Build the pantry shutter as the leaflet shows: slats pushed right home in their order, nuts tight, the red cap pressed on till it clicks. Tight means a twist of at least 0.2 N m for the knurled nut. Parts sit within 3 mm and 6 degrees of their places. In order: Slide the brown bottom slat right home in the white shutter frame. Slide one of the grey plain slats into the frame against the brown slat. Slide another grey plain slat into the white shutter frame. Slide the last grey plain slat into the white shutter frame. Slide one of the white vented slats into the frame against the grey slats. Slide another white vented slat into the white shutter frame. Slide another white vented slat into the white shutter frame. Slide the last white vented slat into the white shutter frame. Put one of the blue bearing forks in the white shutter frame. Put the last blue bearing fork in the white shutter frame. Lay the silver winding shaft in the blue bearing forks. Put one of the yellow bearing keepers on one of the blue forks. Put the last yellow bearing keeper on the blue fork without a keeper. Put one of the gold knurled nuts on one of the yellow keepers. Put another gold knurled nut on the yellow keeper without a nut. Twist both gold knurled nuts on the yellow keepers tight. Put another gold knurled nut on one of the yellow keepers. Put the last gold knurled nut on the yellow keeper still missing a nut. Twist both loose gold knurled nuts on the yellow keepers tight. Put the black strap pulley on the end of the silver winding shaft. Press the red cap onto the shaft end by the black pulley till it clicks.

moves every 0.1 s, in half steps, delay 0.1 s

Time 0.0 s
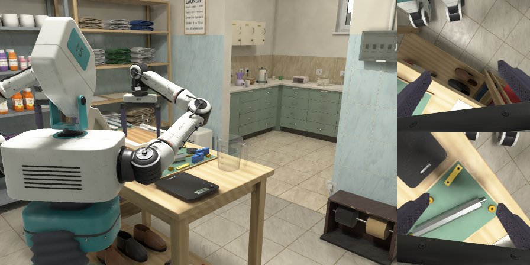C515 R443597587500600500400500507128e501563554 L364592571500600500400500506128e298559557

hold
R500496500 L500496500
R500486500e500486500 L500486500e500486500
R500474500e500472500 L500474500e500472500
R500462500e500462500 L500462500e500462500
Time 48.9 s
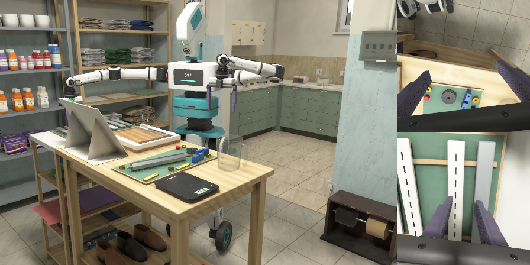C515 R306628754501600500424501435043e364553800 L531591695500600500590500457128e604542706

R492502497
hold
hold
B500500501
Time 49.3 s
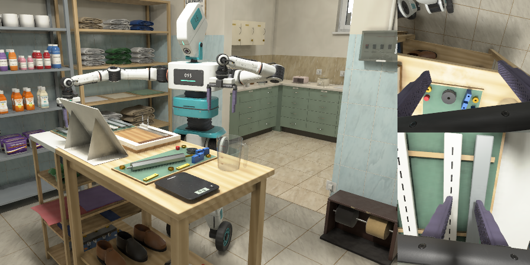C515 R305629754500600500425500434043e365553799 L531591695500600500590500457128e604542706

B500500510
B500500522
R502500498500498500500 B500500529
R502500498 B500500522
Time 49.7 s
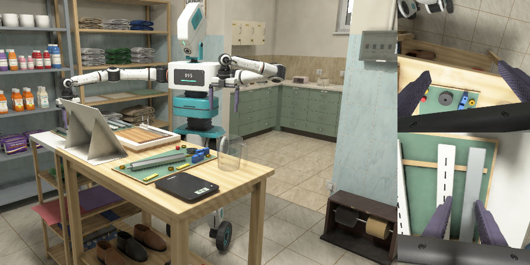C515 R307629745500600500428500431043e365553795 L536591696500600500592500461128e606541709

R500500500
hold
hold
R500500500
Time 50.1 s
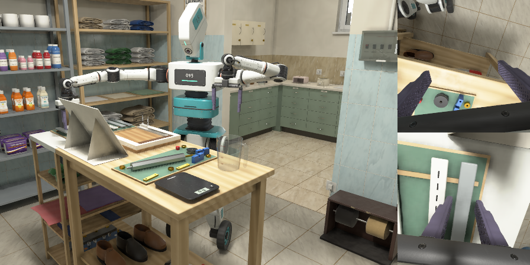C515 R309629740500600500430500429043e365553789 L538591697500600500593500463128e610542713

hold
hold
hold
R500520500
R500538500
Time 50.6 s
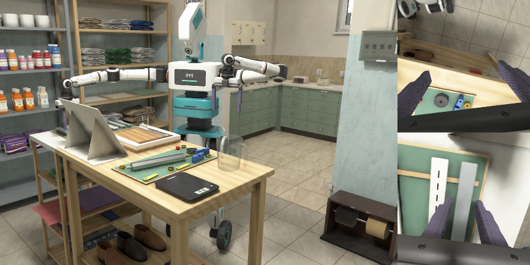C515 R309629740500600500430500429043e365553789 L538591697500600500593500463128e610542713

R500546498
R500542498
R500526500
hold
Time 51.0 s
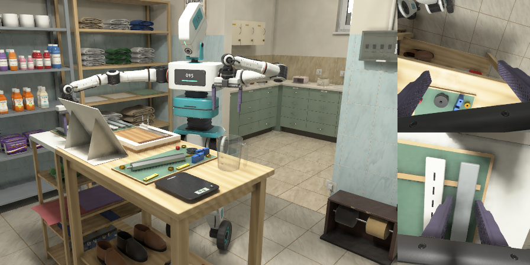C515 R309638740500600500430500429043e365557787 L538591697500600500593500463128e610542713

hold
R500500500500500500482
hold
R500500500
hold
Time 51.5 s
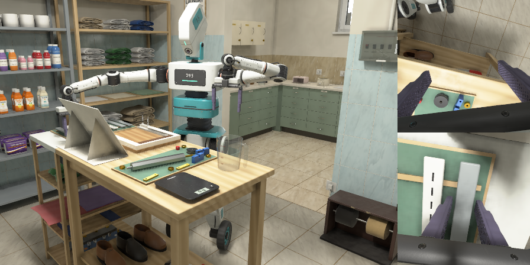C515 R309639740500600500430500429043e365558787 L538591697500600500593500463128e610542713

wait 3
R500500500500500500490
hold
hold
R500484500
R502466500500498500500
